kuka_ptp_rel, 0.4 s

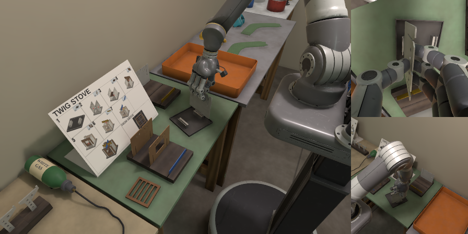R joints 53 37 44 129 -42 30 -60, 470 -50 145, 6 17 -98, 36 92 18, 0, tips 0 -10 175, 30 10 177, 0 10 177, -30 10 177. Torso joints 895. Base. Camera 118 760 810, 38 -63 -68, -86 -51 -1

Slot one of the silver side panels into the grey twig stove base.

PTP_REL {A1 -2.63, A2 2.73, A3 -3.62, A4 -0.53, A5 -1.89, A6 -3.37, A7 1.94}
